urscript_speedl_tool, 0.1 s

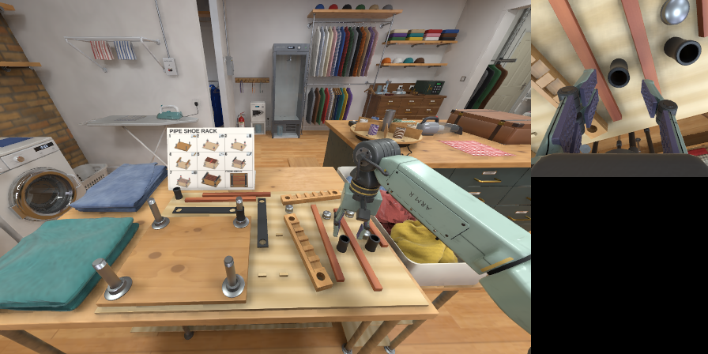R 246 411 365, 0 100 0, 94 0 -34, 54. Base. Camera 511, 0 52 85, 100 0 0

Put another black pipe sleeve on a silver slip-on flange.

speedl(in_tool([0.003, -0.005, 0.066, 0.00, 0.00, 0.00]), a=5)
rq_move(141)
set_base([0.000, 0.000, 0.00])
